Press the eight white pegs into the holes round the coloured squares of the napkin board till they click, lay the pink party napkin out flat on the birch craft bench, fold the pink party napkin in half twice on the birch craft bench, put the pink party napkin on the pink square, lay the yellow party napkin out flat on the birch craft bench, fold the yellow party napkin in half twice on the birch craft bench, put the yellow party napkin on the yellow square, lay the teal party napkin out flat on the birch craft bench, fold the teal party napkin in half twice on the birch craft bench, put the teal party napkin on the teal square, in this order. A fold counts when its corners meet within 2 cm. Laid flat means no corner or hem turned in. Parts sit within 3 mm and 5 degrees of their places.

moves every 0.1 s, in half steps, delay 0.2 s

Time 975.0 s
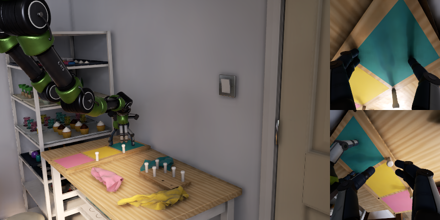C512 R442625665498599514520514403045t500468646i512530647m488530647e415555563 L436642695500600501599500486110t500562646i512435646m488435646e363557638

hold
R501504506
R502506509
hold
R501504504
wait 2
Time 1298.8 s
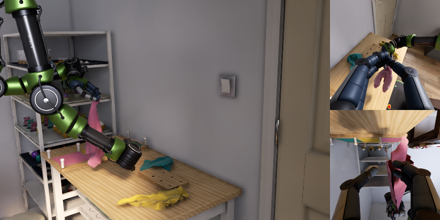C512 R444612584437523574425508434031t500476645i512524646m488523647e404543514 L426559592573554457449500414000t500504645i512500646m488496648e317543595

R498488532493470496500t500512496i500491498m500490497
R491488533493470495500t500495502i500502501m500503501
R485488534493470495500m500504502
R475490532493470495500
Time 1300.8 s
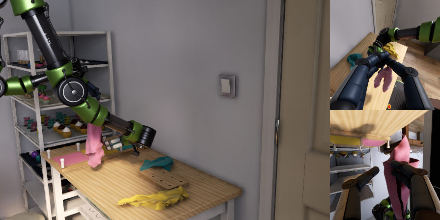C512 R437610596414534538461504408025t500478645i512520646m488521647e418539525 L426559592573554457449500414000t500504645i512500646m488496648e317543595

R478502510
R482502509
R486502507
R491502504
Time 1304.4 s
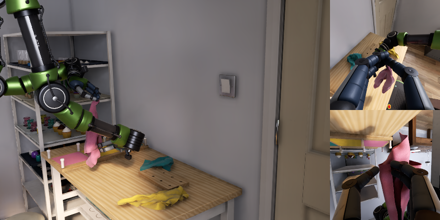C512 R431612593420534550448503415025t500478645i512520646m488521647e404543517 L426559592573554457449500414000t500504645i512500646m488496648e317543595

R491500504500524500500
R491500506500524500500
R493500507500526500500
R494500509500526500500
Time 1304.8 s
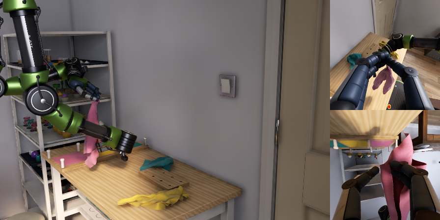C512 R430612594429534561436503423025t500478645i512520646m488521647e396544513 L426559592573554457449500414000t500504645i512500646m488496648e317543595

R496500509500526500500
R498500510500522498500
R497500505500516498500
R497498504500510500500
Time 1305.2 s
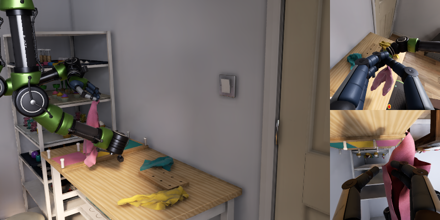C512 R430612596438534571425503433025t500478645i512520646m488521647e390544510 L426559592573554457449500414000t500504645i512500646m488496648e317543595

hold
hold
hold
hold
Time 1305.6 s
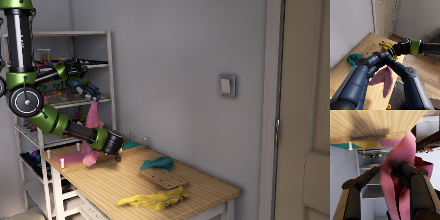C512 R430612597444535575421503439025t500478645i512520646m488521647e387544508 L426559592573554457449500414000t500504645i512500646m488496648e317543595

hold
hold
hold
hold
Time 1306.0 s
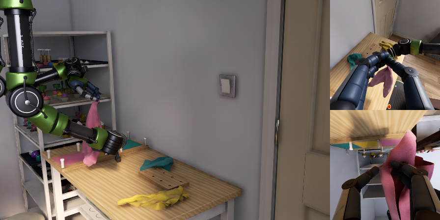C512 R430612597444535575421503439025t500478645i512520646m488521647e387544508 L426559592573554457449500414000t500504645i512500646m488496648e317543595

hold
hold
hold
hold
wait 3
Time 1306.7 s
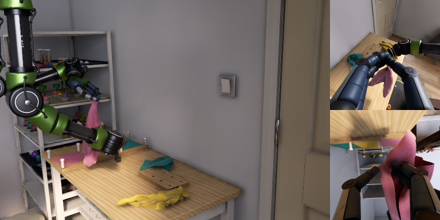C512 R430612597444535575421503439025t500478645i512520646m488521647e387544508 L426559592573554457449500414000t500504645i512500646m488496648e317543595

R500496500
R502494502
R501492504
R501490506
R501490504
R501490504
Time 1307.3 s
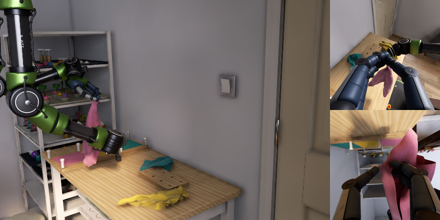C512 R430611598444535575421503439025t500478645i512520646m488521647e387544508 L426559592573554457449500414000t500504645i512500646m488496648e317543595

R500492502
hold
hold
hold
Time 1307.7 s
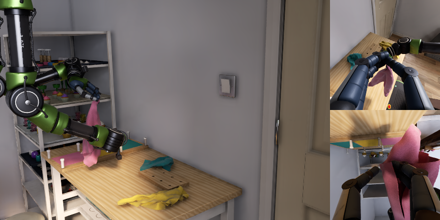C512 R431610599444535575421503439025t500478645i512520646m488521647e387544508 L426559592573554457449500414000t500504645i512500646m488496648e317543595

Rt500503500i500497500m500496500
R498502498t500504500i500496500m500495500
Rt500504500m500495500
R498502498t500504500i500496500m500495500
Rt500504500i500496500m500495500
R498500498t500504500i500496500m500495500
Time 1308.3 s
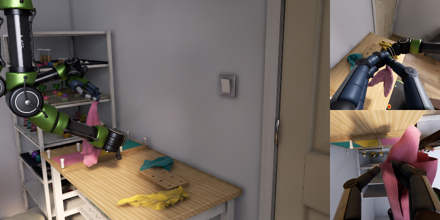C512 R431610598444535575421503439018t500482645i512517646m488517647e387544508 L426559592573554457449500414000t500504645i512500646m488496648e317543595

Rt500504500i500496500m500495500
Rt500504500i500496500m500495500
Rt500504500i500496500m500495500
Rt500504500i500496500m500495500
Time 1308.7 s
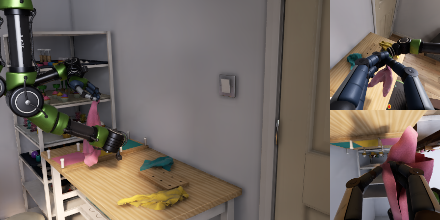C512 R431610598444535575421503439009t500486645i512513646m488512647e387544508 L426559592573554457449500414000t500504645i512500646m488496648e317543595

Rt500504500i500496500m500495500
Rt500504500i500496500m500495500
Rt500504500i500496500m500494500
Rt500505500i500495500
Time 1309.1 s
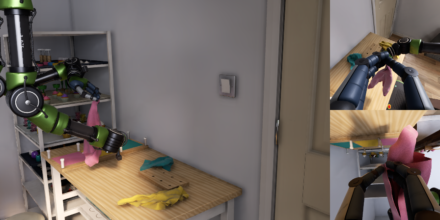C512 R431610598444535575421503439000t500491645i512509646m488506647e387544508 L426559592573554457449500414000t500504645i512500646m488496648e317543595

Rt500505500i500495500
Rt500506500i500495500
Rt500507497i500495498m500492497
Rt500520489i500485492m500482491
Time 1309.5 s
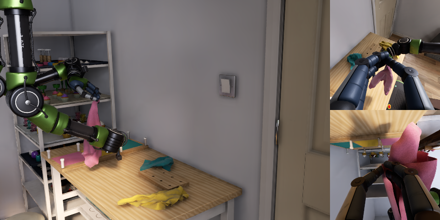C512 R431610598444535575421503439000t500493647i512506647m488504648e387544508 L426559592573554457449500414000t500504645i512500646m488496648e317543595

Rt500531479i500475485m500473484
Rt500534475i500472483m500471481
hold
Rm500472482
Rt500532477i500475485
hold
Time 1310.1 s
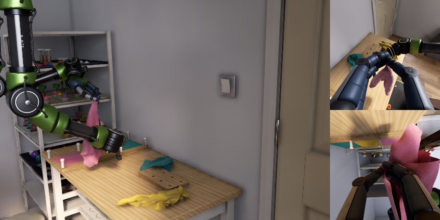C512 R431610598444535575421503439000t500496645i512502646m488502647e387544508 L426559592573554457449500414000t500504645i512500646m488496648e317543595

hold
R504496491499498494500 L491500506502498500500
R508490479496494487500 L483500515502494502500
R515486466492490478500 L473500525503490505500
R519480457489486473500 L467502532503488507500
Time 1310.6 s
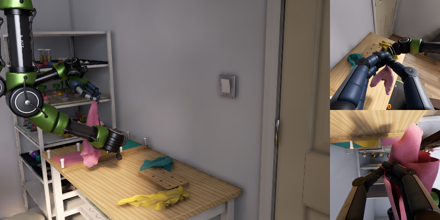C512 R431610598444536575421504439000t500496645i512502646m488502647e387544508 L426559592573554458450500413000t500504645i512500646m488496648e317543595

R521476453487486471500 L464506536503488507500
R523472454487486471500 L466510538504486509500
R523468456487486471500 L468514537504486509500
R521466457487484471500 L471516535505486507500
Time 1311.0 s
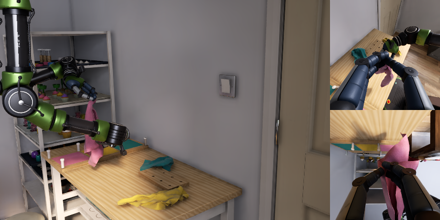C512 R435607591445548568427512433000t500496645i512502646m488502647e384543507 L421560598573557463456499410000t500504645i512500646m488496648e314543593

R518462459490484469500 L471522533503488507500
R514460460490484469500 L473526533503488507500
R512458462489486471500 L476528530504488509500
R509454465487486471500 L476530528504486509500
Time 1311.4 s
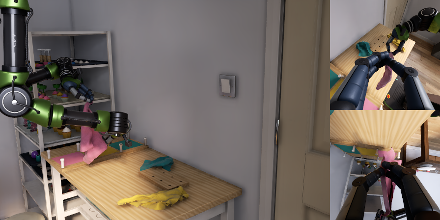C512 R439602583449562560436519426000t500496645i512501646m488502647e380543506 L416563604573561470463499407000t500504645i512500646m488496648e311542589

R508450469487486471500 L479532524504486509500
R506448471487486471500 L483534525503486507500
R503446472489484471500 L486536522503486507500
R503444476489484471500 L488538520505486507500
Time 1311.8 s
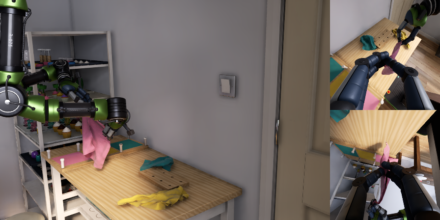C512 R441594578457574552446524420000t500496645i512501646m488502647e376542505 L412568609572565477470499405000t500504645i512500646m488496648e310542587

R500444478489486473500 L489538514504488509500
R498444481489486473500 L490538510504488509500
R497452483491488476500 L492534509503490507500
R496462487491490482500 L492526509503492505500
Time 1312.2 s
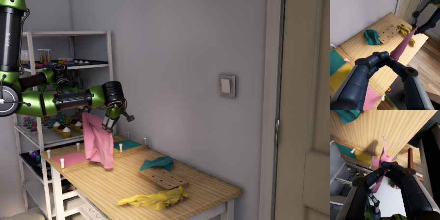C512 R441585573466583543457527414000t500496645i512501645m488502647e373541504 L411575612571568483477500403000t500504645i512500646m488496648e308541585

R498476491496494489500 L495516507
hold
hold
hold
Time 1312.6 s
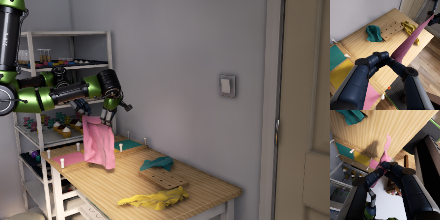C512 R441580572472588538464527411000t500496645i512501645m488502647e370541502 L410579613570570487481500402000t500504645i512500646m488496648e307541584

hold
hold
hold
hold
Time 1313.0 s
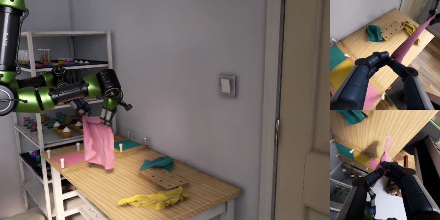C512 R441580572472588538465527411000t500496645i512501645m488502647e370541502 L410579614570570487482501402000t500504645i512500646m488496648e307541584

hold
hold
hold
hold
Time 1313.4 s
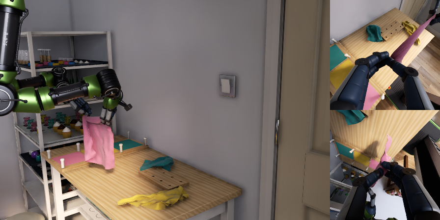C512 R440580572472588538465527410000t500496645i512501645m488502647e370541502 L410579614570570487482501402000t500504645i512500646m488496648e307541584

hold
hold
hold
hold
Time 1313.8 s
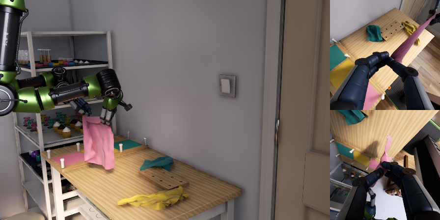C512 R440580572472588538465527410000t500496645i512501645m488502647e370541502 L410579614570570487482501402000t500504645i512500646m488496648e307541584

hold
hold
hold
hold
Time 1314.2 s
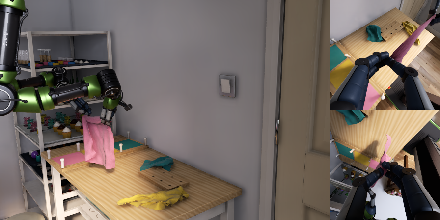C512 R440580572472588538465527410000t500496645i512501645m488502647e370541502 L410579614570570487482501402000t500504645i512500646m488496648e307541584

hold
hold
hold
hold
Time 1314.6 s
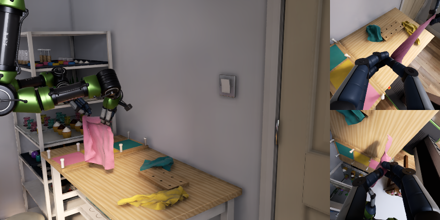C512 R440580572472588538465527410000t500496645i512501645m488502647e370541502 L410579614570570487482501402000t500504645i512500646m488496648e307541584

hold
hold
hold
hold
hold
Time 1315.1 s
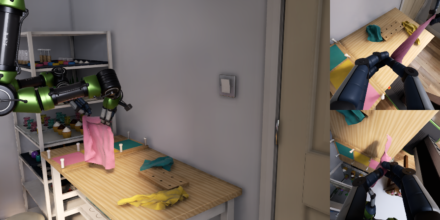C512 R440580572472588538465527410000t500496645i512501645m488502647e370541502 L410579614570570487482501402000t500504645i512500646m488496648e307541584

R496500491498498500500 L487500495499498504500
R485502485496496501500 L478500487495498507500
R474504478493494503500 L465502479491496513500
R465504473493490505500 L458504473489496516500
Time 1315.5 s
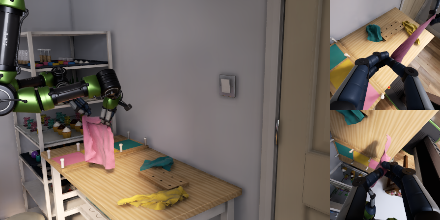C512 R440580571472589537465527410000t500496645i512501645m488502647e370541502 L410580613569571487482500402000t500504645i512500646m488496648e307540584

R461506470491490506500 L453506468489494516500
R459506469491488506500 L454506466488494518500
R459506469491488506500 L454506466488494518500
R457510471491488506500 L454508466486496518500
